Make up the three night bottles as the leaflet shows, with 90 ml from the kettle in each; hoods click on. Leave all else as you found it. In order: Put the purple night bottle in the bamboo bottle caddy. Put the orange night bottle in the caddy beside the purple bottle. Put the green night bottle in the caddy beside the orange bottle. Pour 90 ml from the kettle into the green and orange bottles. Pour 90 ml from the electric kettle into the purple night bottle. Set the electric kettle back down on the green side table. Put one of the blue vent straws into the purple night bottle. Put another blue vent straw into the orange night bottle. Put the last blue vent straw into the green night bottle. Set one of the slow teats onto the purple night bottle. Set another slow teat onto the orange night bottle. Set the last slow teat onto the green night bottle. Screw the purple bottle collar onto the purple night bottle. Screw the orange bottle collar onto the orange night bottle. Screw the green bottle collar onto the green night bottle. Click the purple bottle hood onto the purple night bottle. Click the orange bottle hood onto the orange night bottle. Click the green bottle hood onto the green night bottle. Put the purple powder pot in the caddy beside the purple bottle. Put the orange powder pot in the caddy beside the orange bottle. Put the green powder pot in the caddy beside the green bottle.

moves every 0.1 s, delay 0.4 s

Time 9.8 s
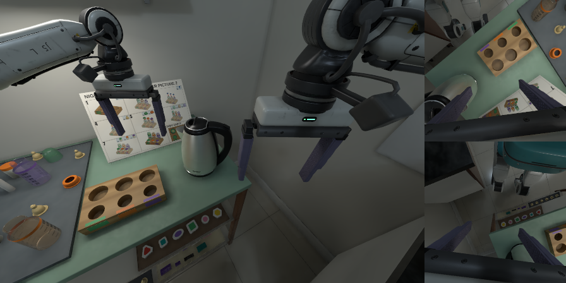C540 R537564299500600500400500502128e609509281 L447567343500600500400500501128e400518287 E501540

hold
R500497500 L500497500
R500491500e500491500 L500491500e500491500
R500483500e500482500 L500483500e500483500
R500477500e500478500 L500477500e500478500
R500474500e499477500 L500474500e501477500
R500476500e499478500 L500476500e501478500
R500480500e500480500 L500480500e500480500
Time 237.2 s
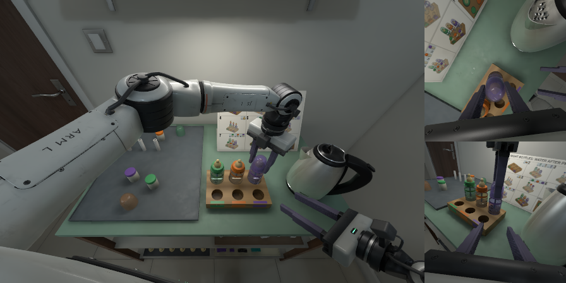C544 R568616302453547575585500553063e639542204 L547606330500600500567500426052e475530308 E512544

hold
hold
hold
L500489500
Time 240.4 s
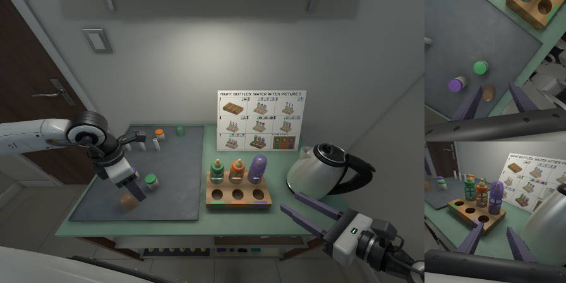C544 R568616302453547575585500553063e639542204 L437614308501600500570500428072e373534269 E512544

hold
hold
hold
hold
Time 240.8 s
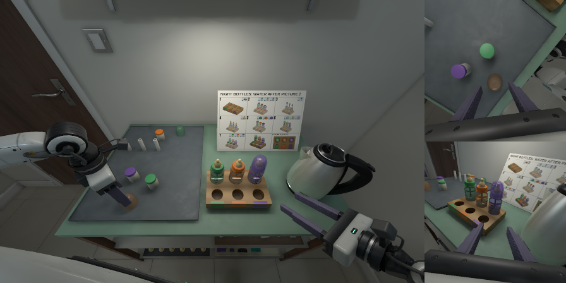C544 R568616302453547575585500553063e639542204 L426618306500600501570500429072e369536258 E512544

hold
hold
hold
hold
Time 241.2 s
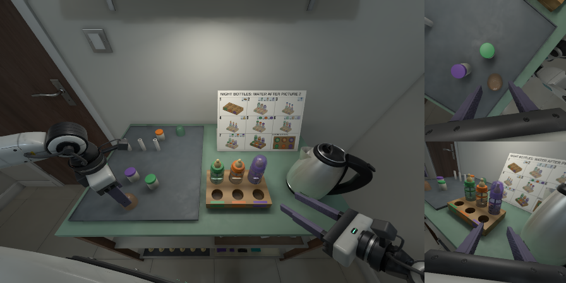C544 R568616302453547575585500553063e639542204 L426618306500600500570500429072e369536259 E512544

L500509500
L499520500
L499527500
L499528500
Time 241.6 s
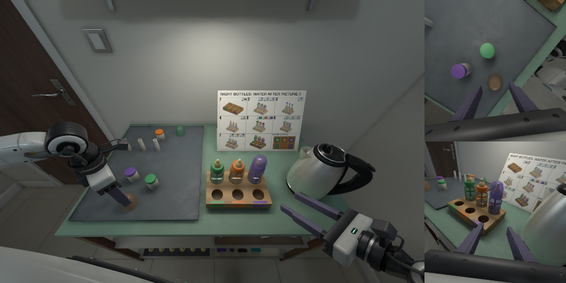C544 R568616302453547575585500553063e639542204 L426618306500600500570500429072e369536259 E512544

L499523500
L500515500500500500500
L500507500
L500502499
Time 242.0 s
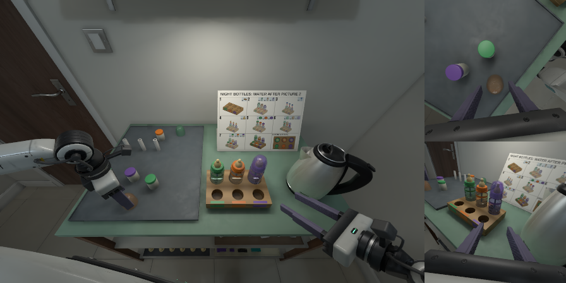C544 R568616302453547575585500553063e639542204 L426624306500600500570500429072e370537261 E512544

hold
L500500500
hold
hold
